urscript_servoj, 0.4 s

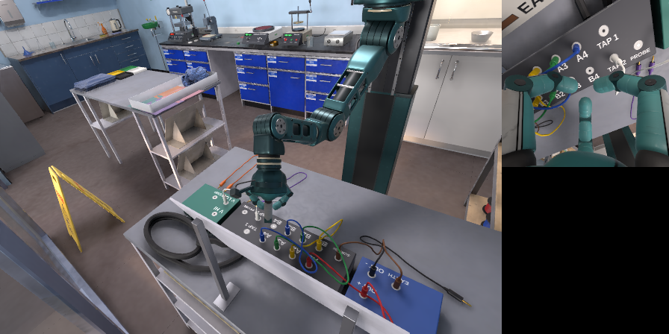R joints 10 51 69 21 -89 142, 661 -80 971, -1 -10 -100, -85 -52 6, 24, tips 0 -20 136, 18 10 136, -18 10 137. Torso joints 656. Base. Camera 1043 224 1503, -59 -54 -60, -59 79 -12
servoj([0.1790, 0.8897, 1.2102, 0.3608, -1.5564, 2.4777])
rq_move(213)
set_thumb([0.000, -0.020, 0.136])
set_index([0.018, 0.010, 0.136])
set_middle([-0.018, 0.010, 0.137])
set_torso([0.656])
set_base([0.000, 0.000, 0.0000])

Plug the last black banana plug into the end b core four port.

servoj([0.1483, 0.8352, 1.3905, 0.4090, -1.7638, 2.2982])
rq_move(214)
set_base([0.000, 0.000, 0.0001])
